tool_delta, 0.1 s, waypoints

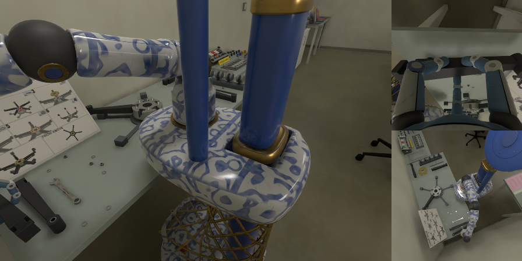R -508 427 291, 12 97 19, -45 -11 89, 35, tips 0 -26 145, 20 7 144, -25 16 146. Base. Camera 1296, -2 56 83, 100 3 0

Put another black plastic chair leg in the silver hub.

R498499498500500500486t500506498i495501498m511492495 B454478500
